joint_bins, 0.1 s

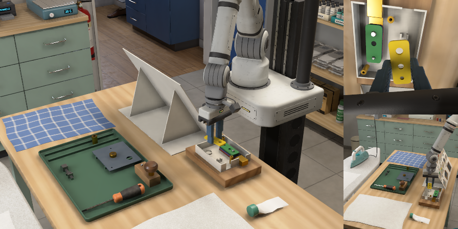R joints -34 26 126 0 28 114, 406 234 113, 1 0 -100, 98 18 1, 30. Torso joints 609. Base. Camera 1240 1313 933, -46 -75 -47, -84 54 -2

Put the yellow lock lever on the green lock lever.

124 132 132 129 122 138 47 128 128 128 128
